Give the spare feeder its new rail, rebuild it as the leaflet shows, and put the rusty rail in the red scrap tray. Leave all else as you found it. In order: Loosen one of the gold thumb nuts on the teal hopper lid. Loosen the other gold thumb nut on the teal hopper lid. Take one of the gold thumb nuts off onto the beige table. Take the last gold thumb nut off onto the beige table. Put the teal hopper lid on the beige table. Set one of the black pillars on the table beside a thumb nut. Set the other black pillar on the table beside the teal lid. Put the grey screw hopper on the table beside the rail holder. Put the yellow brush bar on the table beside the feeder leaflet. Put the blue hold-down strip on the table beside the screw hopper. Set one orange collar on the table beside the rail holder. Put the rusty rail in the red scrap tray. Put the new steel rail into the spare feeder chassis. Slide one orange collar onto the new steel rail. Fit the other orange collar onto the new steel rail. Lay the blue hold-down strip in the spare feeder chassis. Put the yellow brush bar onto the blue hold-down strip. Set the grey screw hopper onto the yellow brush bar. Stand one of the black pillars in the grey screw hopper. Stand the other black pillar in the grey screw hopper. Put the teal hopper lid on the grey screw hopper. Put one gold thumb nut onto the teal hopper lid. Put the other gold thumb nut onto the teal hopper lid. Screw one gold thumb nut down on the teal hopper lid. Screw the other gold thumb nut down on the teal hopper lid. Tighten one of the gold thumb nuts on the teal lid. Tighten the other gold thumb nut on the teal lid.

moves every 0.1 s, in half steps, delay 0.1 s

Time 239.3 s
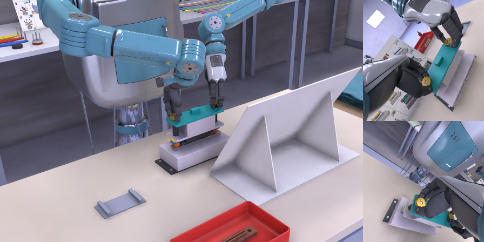C527 R493639541500600499484501599023t515527624i524564625m507565626e431575523 L522638560501600500503500600023t515474624i524437626m506437625e575566633

R500500498501578498500 L499504504500578502500
R501500498500566498500m499491497 L501502504500566502500
R501498498500556500500 L500502502500556500500e496486493
R501498498502552500500 L502502501500550500500
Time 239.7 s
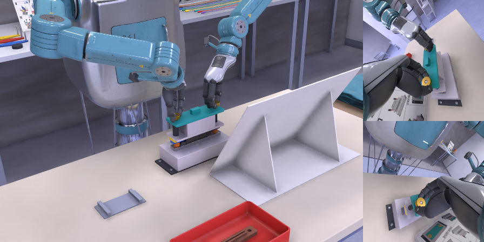C527 R493639541499600500537500593023t515527624i524564625m507565625e418574519 L522638560500600500554500584023t515474624i524437626m506437625e573558632

R501500498500552498500e457480494 L502502501502552500500
R501500498500564498500 L500502502502564500500
R501500498498576500500e465450499 L500502502500576502500
R501500498500578500500e478428504 L500502502500578502500
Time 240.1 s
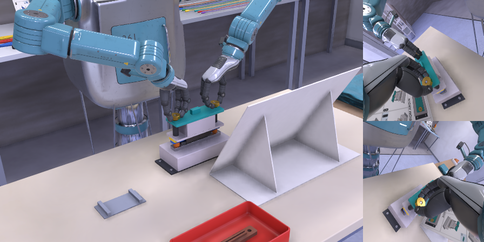C527 R493639541499600500573500568022t515527624i524564625m506565625e409567519 L522638560501600500584500554023t515474624i524437626m506437625e574568630

R501500498500564498500 L500502502500566500500
R501498498500550498500 L500502502500552500500
R500500498500544500500e513448511 L502502501500546500500
R500500498500544500500e499478504 L502502501502544500500
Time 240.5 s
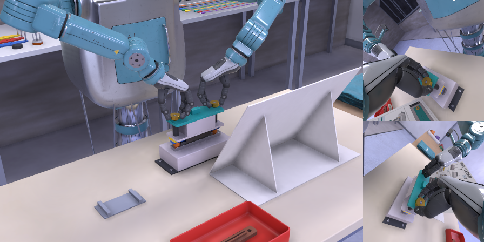C527 R493639541500600500596500530022t516527624i524564625m506564625e410554521 L521639561499600500599501511023t515474624i524437626m506437625e570574623

R500500500500548500500e482528492 L502502501501548498500
R500502500500564500500 L502502501500564498500
R500500498500582500500e482588488 L502502501500580498500
R499500496500596500500 L502502501500594498500t501489497m500505498e444502434
